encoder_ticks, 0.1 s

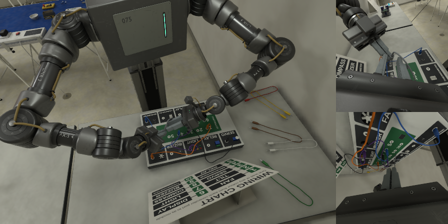R joints 77 34 -97 102 -46 26 42, 423 -64 167, -37 68 -64, -88 -47 0, 2. L joints 68 33 -95 110 -25 10 -147, 416 -28 191, -16 -88 -45, -85 35 -38, 27. Torso joints 794. Base. Camera 774 -129 831, -55 15 -82, 36 93 -6
2922,2440,940,3207,1530,2342,2525,2,2825,2422,968,3295,1768,2164,375,27,794,0,0,2048

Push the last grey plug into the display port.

2922,2439,940,3208,1530,2341,2527,0,2846,2397,967,3294,1735,2147,424,27,794,0,0,2048
